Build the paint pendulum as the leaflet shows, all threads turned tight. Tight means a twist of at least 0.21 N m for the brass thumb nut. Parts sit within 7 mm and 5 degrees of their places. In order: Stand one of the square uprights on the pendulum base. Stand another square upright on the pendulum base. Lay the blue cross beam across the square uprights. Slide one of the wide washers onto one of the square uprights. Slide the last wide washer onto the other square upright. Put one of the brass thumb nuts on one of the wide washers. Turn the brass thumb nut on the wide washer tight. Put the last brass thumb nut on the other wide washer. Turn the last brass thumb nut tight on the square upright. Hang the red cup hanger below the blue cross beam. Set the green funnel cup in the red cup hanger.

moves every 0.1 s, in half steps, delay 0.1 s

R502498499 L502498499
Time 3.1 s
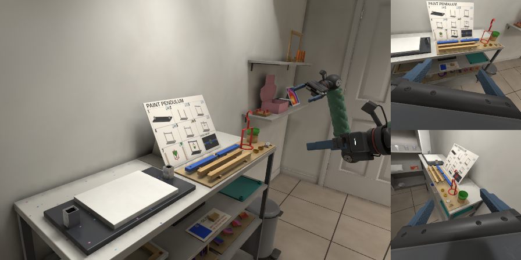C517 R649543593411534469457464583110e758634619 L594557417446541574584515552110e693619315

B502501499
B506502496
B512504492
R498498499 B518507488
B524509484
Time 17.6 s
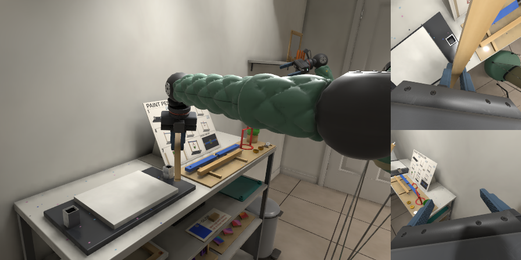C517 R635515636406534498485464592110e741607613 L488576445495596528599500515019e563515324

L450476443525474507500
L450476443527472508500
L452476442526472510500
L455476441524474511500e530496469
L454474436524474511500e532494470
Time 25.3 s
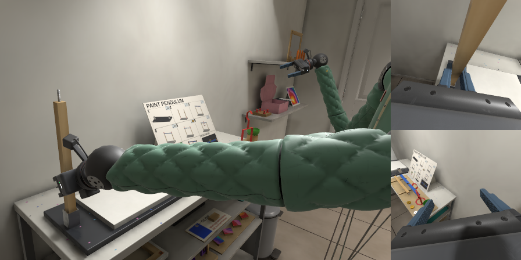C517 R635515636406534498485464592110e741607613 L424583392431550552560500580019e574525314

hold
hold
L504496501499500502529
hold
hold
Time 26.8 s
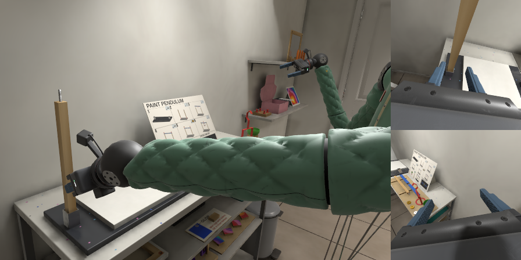C517 R635515636406534498485464592110e741607613 L438579387435555553563500577048e583520305

L566494572481526480500
L563498575478526481500
L563496575478526481500
L566492572478528483500
L564490567479526487500e470494524
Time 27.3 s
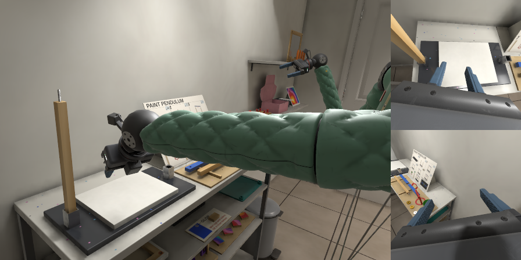C517 R635515636406534498485464592110e741607613 L455578405459574554580500560045e582518306

L562490564480524490500
L559492568479524492500
L558494565479524494497
L556492565480524496500
L557492563480524498500
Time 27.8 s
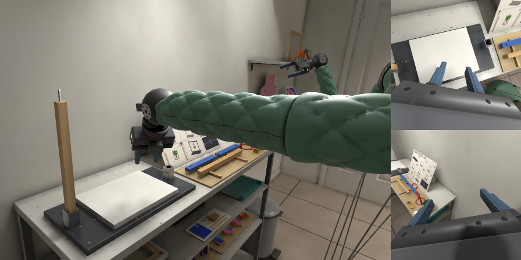C517 R635515636406534498485464592110e741607613 L472577425478587544592504538042e575517312

L557492563479524500500
L555492560480522503500
L555492562480522503500
L553492560480520504500e460496544
L551492559479520506500e463494541
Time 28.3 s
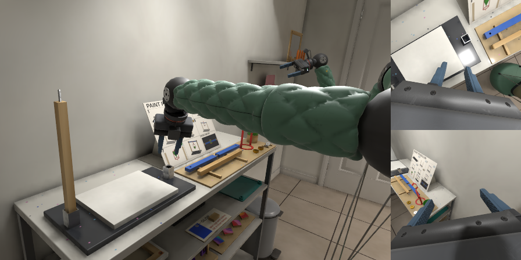C517 R635515636406534498485464592110e741607613 L485576440484593532598511518042e569517318

L551492559479520508500e459494548
L549494558479520508500
L551492561478520510497
L551494559476518510500
L553496560474518509500
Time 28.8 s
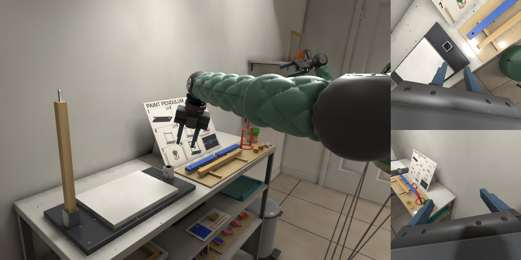C517 R635515636406534498485464592110e741607613 L499575457480597514598521495039e557515332

L555496562474520509500
L555500562472520509500
L556504565471520508500e447488595
L554504564471518506500
L553506560470518504500
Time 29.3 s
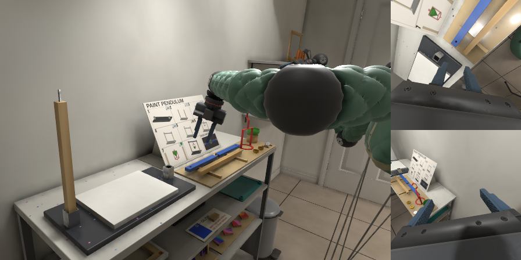C517 R635515636406534498485464592110e741607613 L512575473474596495593524473039e547514348

L551510555470518502500
L547512552471518500500
L544514549474518496500
L543516546475518495500
L541520544476516497500e477490600
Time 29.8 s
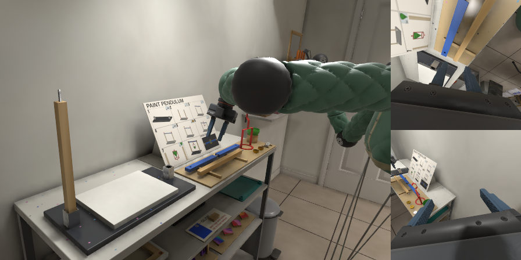C517 R635515637406534498485464592110e741607613 L526580489471592473586512451039e536512379

Re499498498 L541526544476516497500e479468604
L538532540478516496500e485468600
L532542534484514497500e490470589
L522548523490510499500e494490569
R501494496 L510538509496506499500e497510539
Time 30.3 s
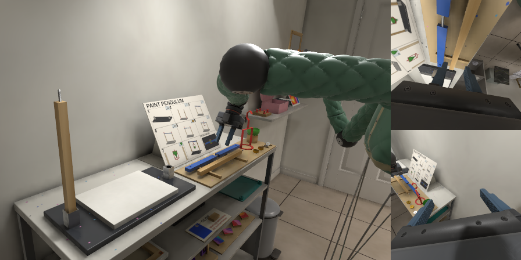C517 R635516637406534498485464592110e741607613 L534589499469587461580501439039e533505399

L503530497e499520518
L502516494e499514510
hold
L502498501500500500500
hold
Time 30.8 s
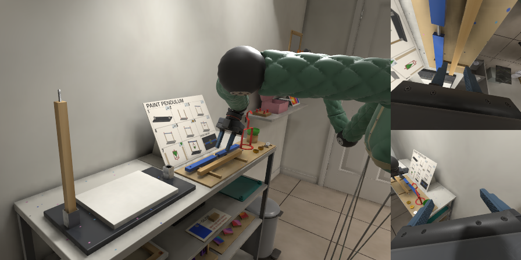C517 R635515636406534498485464592110e742606613 L535594500469587461579500438039e532506403

L501498498
hold
hold
hold
L500498494
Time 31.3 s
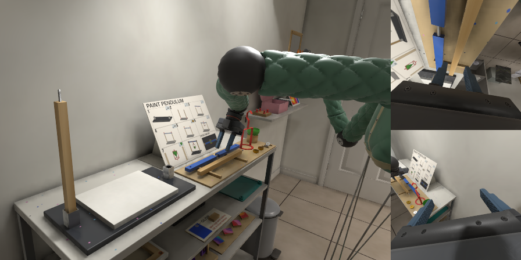C517 R635515637406534498485464592110e742607613 L535595500469587461579500438039e532507403

L500498492
L500498494
hold
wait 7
L499506496
L498518493
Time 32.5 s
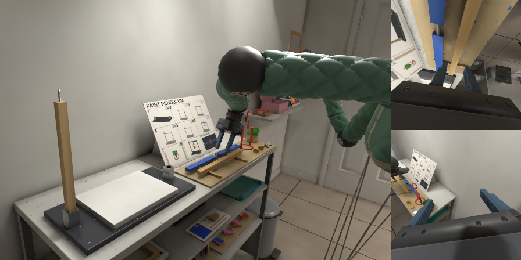C517 R635515637406534498485464592110e742607613 L534595499469587461579500438039e532507402

L493536488
L490550485
L492550485
L493544488
L497532491
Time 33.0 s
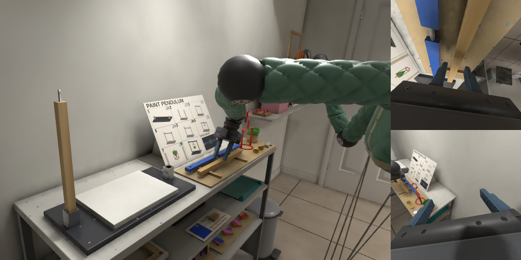C517 R635515637406534498485464592110e742607613 L532606497469587461579500438039e532513401

L498524491
L497510495
L499504496
hold
hold
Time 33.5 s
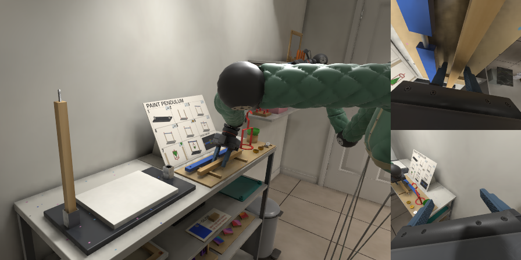C517 R635515637406534498485464592110e742607613 L532611496469587461579500438039e532515401

L501496498500500500470
hold
hold
hold
hold
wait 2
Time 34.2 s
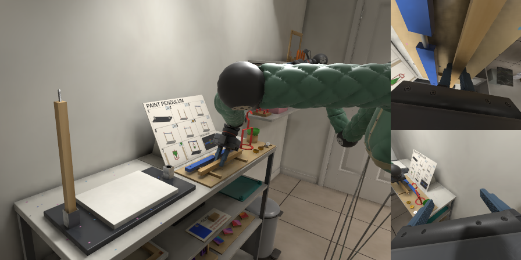C517 R635515637406534498485464592110e742607613 L532611496469587461579500438019e532515401

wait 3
L501484498
L501466498
L499434496502500499500
L497412491505500497500
L487406480511500491500e506454452
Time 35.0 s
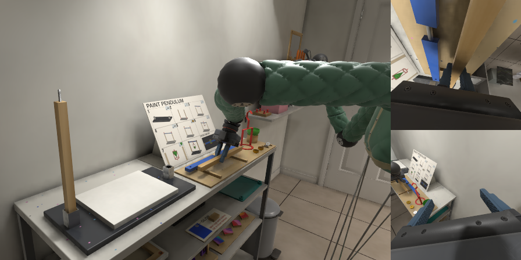C517 R635516637406534498485464592110e742607613 L531604496469587461578500438019e532512399

L476414468519500485500
L468438459525500480500
L463460456527498479500
L461470455527498479500
L463472458527500479500
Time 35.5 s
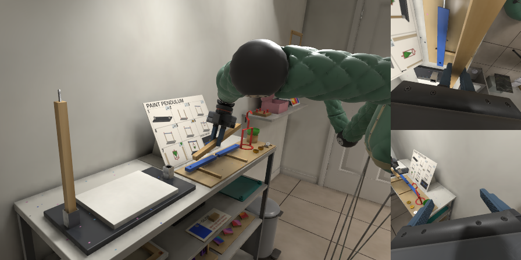C517 R635515636406534498485464592110e742607613 L525585488482596478579500438019e537504376

L463472456530500477500
L465470456530500477500
L465470456530500477500
L463470456530500477500
L465470456527500479500e526512447
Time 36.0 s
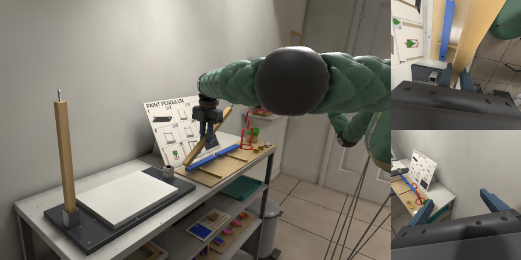C517 R635515637406534498485464592110e742607613 L515578476503600504579500438019e545508352

L463468456527498479500e524510453
L463468456528498477500e522512461
L465470456528500477500
L464466458529500479500
L465466456529500479500
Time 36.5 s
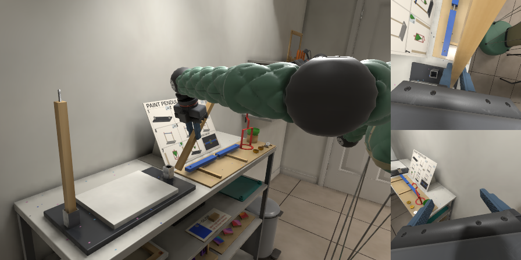C517 R635515636406534498485464592110e742607613 L504570465523593530579500439019e553511338

L464466458527500479500
L464464458527500479500
L464464458528500477500
L465466456530500477500
L463464456529498479500e499514502
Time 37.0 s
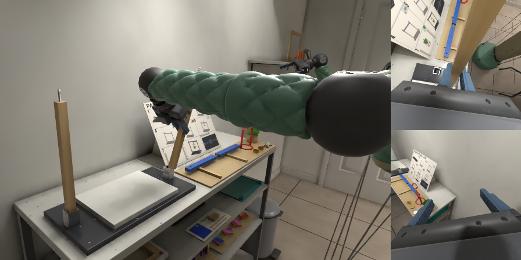C517 R635515636406534498485464592110e742607613 L494562453540575552579500439019e558515331

L466466459527498479500e496514507
L472478467525500480500e489516516
L483496478519500485500
L493504494511500491500
L503512503
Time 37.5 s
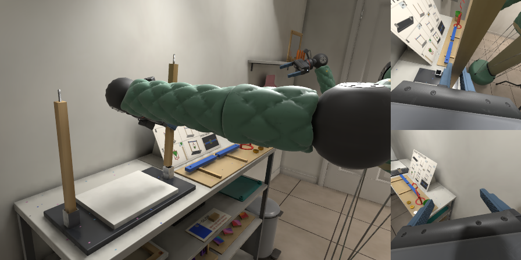C517 R635515636406534498485464592110e742607613 L485556444552552568580500439019e559519330

L508508507
hold
hold
hold
L502498501
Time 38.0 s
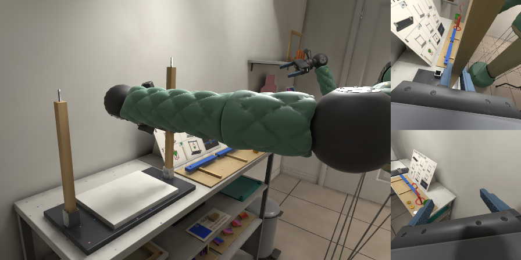C517 R635515636406534498485464592110e742607613 L486558444552550569580500439019e559520331

hold
hold
hold
L504494501
L505494504
hold
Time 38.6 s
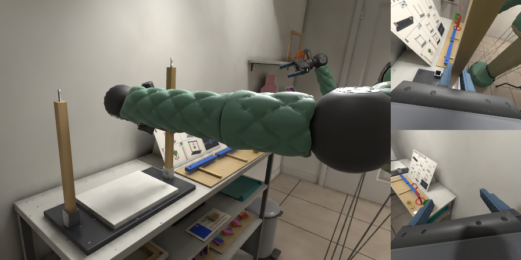C517 R635515636406534498485464592110e742607613 L486558444552550569580500439019e559520331

hold
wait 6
L502498513
L500498529
L497502560
L492506583
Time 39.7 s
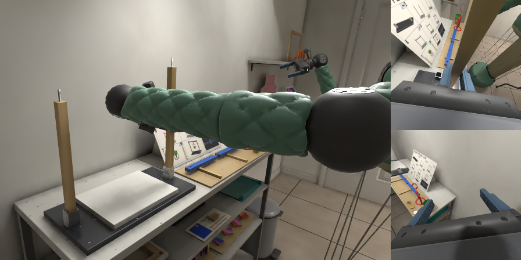C517 R635515636406534498485464592110e742607613 L486559447553550569580500439019e557521332

L493514588e456512570
L495520572e465514561
L500522544e477514543
L502520515
L502512499
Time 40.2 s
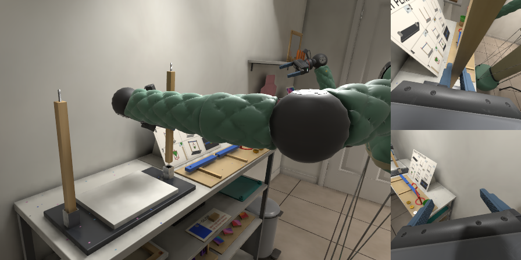C517 R635515637406534498485464592110e742607613 L483564466553550568579500439019e550523345

L501504496
L501500498
hold
hold
hold
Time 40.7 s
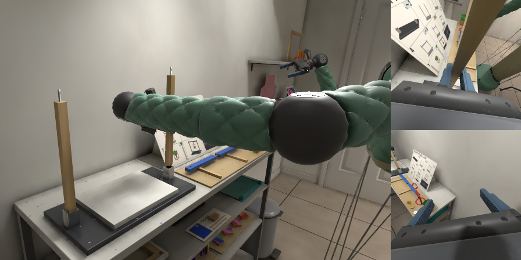C517 R635515636406534498485464592110e742607613 L483566466552550569580500439019e550524345

hold
hold
hold
L501496496
hold
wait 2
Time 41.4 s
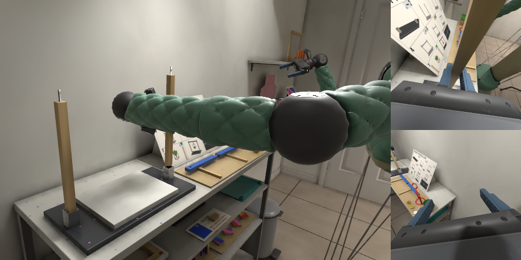C517 R635515636406534498485464592110e742607613 L483566466552550569580500439019e550524345

L504500501
L502504501
L502506499
L502506499
L502508499
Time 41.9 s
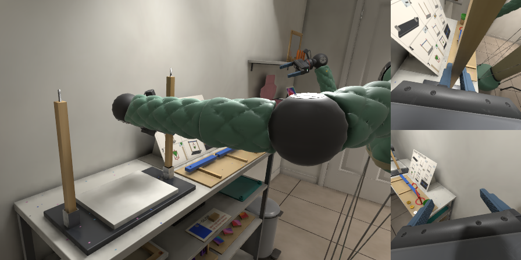C517 R635515636406534498485464592110e742607613 L483567466552550569580500439019e550525345

L502508499
L502508501
L502508501
L502508499
L502508499
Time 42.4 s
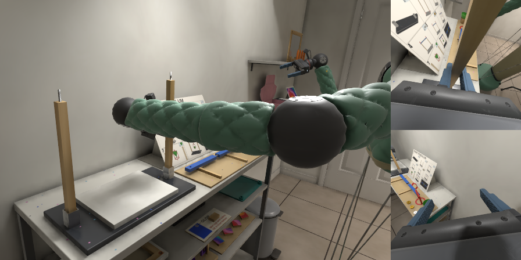C517 R635515636406534498485464592110e742607613 L483570466552550569580500439019e550526346

L502508499
L502508499
L502508499
L502508499
L502506499
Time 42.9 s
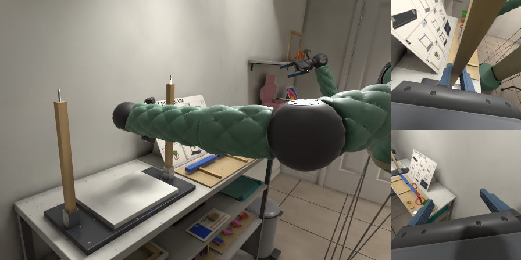C517 R635515636406534498485464592110e742607613 L483574466552550569580500439019e550528346

L502506499
L502508499
L502508499
L502508499
L502508499
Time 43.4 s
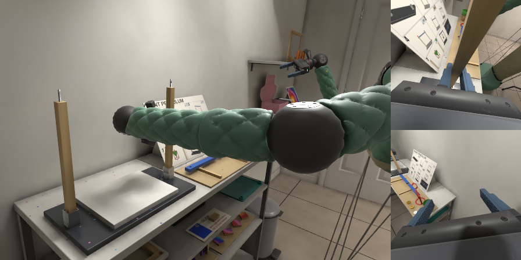C517 R635515636406534498485464592110e742607613 L483576466552550569580500439019e550529346

L501508498
L500508500
L502506501
L502500499
hold
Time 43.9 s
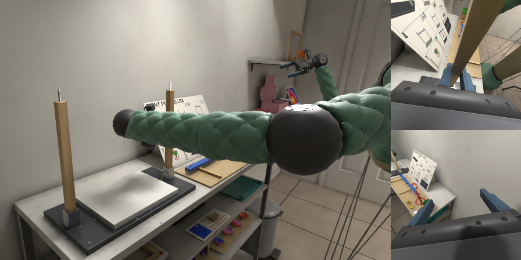C517 R635515636406534498485464592110e742607613 L483579466553550569580500439019e550530347

hold
hold
L502498499
hold
hold
hold
L502498499500500500529
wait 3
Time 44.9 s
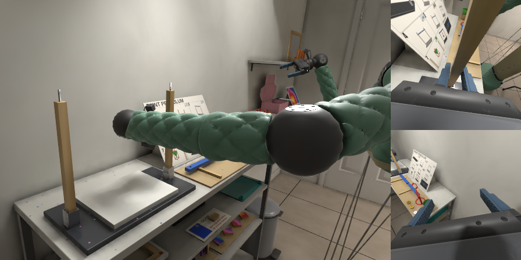C517 R635515636406534498485464592110e742607613 L483579466553550569580500439036e550530346

hold
hold
L499494496
L492490485
L482484468499500502500
L473472442497500503500
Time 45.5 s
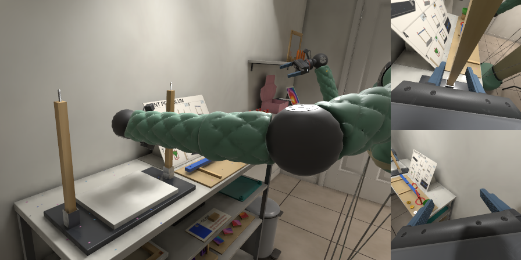C517 R635515636406534498485464592110e742607613 L482578465553550569580500439048e550530346

L486466427491500508500
L535470431481500515500
L582480447473500519500e540454428
L603482462470500523500
L606486479473502521500
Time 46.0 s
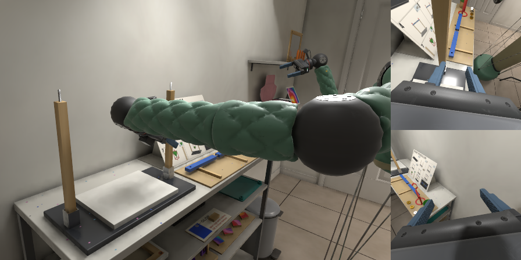C517 R635515636406534498485464592110e742607613 L489572448545566560580500440048e560519329

L608490503476502518500
L603494526481502513500
L595494547486500511500
L592496563489500507500
L585496571493502504500e474494530
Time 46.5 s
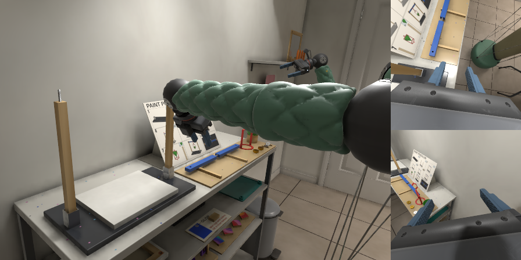C517 R635515636406534498485464592110e742607613 L514570452536581547579501439048e566516322

L577498579495502503497e464494544
L566502586497500503500
L556510592498500501500
L537514599498500501500
L514522600497500503500e441510593
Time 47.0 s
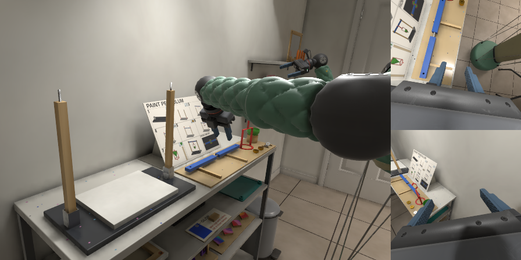C517 R635515636406534498485464592110e741607613 L534572477533584542579500438045e555517336

L488530597497500503500e443512600
Re498498501 L467538590e447516601
L455548581499500502500
L457552569499500504500
L467552547499500504500
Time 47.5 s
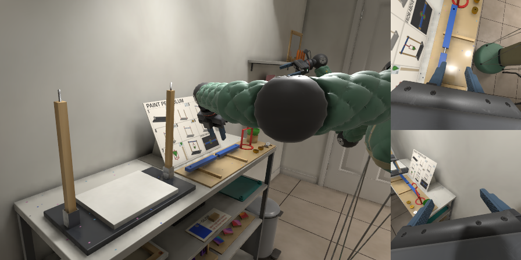C517 R635516637406534498485464592110e742607612 L529582500532586540579499438045e544520356

L479552527
L491542510
L498526501
L499514496
L501506496
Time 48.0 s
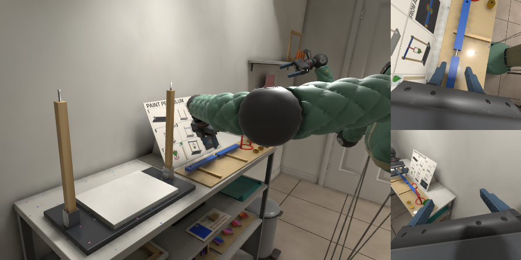C517 R635515637406534498485464592110e742607613 L523594507531586540579500438045e541526365

hold
hold
hold
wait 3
L499498496
hold
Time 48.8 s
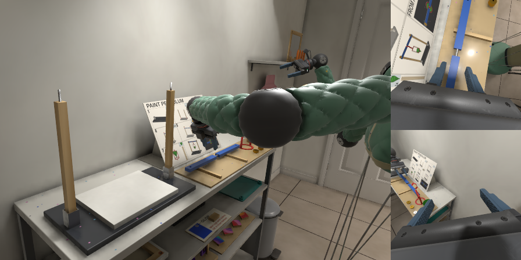C517 R635515637406534498485464592110e742607613 L523595507531587540579500438045e541526365

hold
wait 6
L502506501
L505516504
L508536507
L512550510e494522527
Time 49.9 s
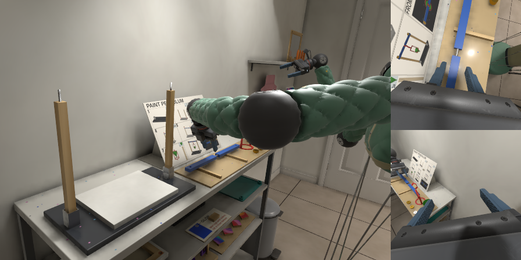C517 R635515637406534498485464592110e742607613 L524598508531587540579500438045e541527366

L512552510
L510542509
L507532506
L506522502
L504512499
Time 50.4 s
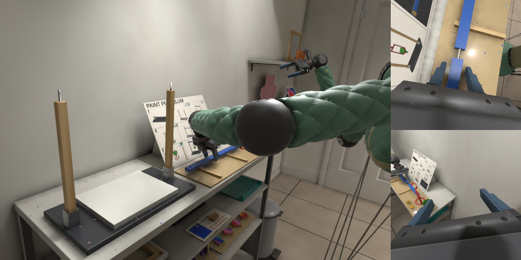C517 R635515637406534498485464592110e742607613 L526611511531587540579500438045e540532370

hold
hold
L501498498500500500469
hold
hold
hold
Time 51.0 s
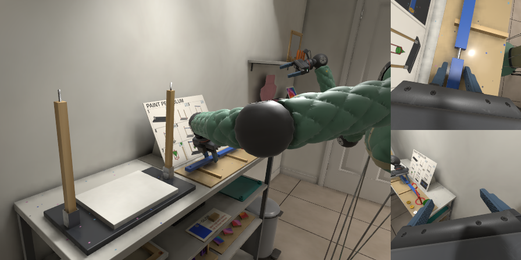C517 R635515637406534498485464592110e742607613 L526611511531587539579500438028e540533370

hold
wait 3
L501484498
L501466496
L503434490
L504410478e501464484
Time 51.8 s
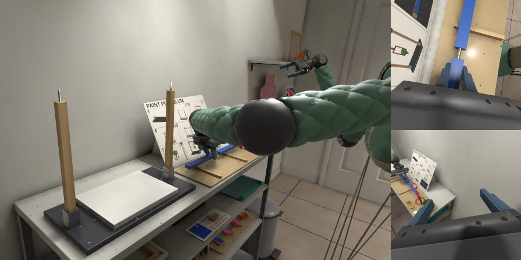C517 R635515637406534498485464592110e742607613 L526607511531587539579500438025e540531370

L506400460e506456466
L508410444e512460453
L510414430
L511416426
L512420424
